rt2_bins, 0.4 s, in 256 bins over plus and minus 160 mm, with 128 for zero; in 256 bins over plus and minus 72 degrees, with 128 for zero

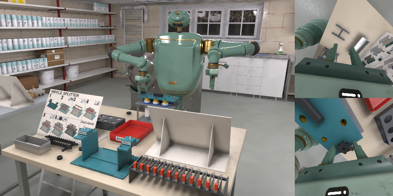R 327 -165 210, 0 0 -100, 89 -46 0, 55. L 342 324 299, 0 0 -100, 96 30 0, 40. Base. Camera 1939 570 663, -88 -38 -27, -40 92 1

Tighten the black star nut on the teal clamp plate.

0 128 128 128 128 128 128 143 128 128 128 128 128 128 163 128 128 128
